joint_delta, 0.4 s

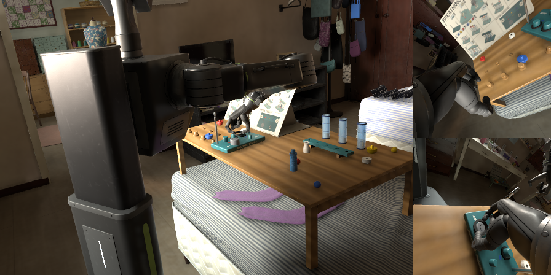R joints 88 32 -105 83 130 -62 -70, 485 -65 286, -11 -3 -99, -31 95 0, 17, tips 14 19 91, 14 58 92, 5 38 54, -8 35 48, -18 35 43. L joints 112 65 -123 108 77 -41 30, 541 277 351, 0 0 -100, -94 34 0, 24, tips 13 -14 90, 13 -64 91, 5 -37 62, -8 -34 56, -18 -33 50. Torso joints 674. Base. Camera -618 -662 698, 79 53 -31, 53 -84 -10

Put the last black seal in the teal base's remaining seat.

R483368512368508507518485t500504498i500495498m500500500r500500500l500499501 L497501501501498501501501t500501500i500500500m500500500r500500500l500500500 T502 B500500500
